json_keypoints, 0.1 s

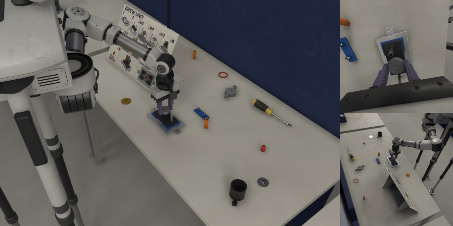R 578 162 65, 0 0 -100, -96 -29 0, 41. Base. Camera 244 -856 988, 25 71 -66, 94 -33 0
{"arm": {"points": [577.7, 161.6, 184.8, 606.9, 170.4, 64.8, 548.5, 152.9, 64.8]}, "base": [0.0, 0.0, 0.000]}

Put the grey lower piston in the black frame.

{"arm": {"points": [578.8, 161.2, 181.5, 603.3, 168.5, 61.5, 554.4, 153.9, 61.5]}, "base": [0.1, 0.0, 0.000]}
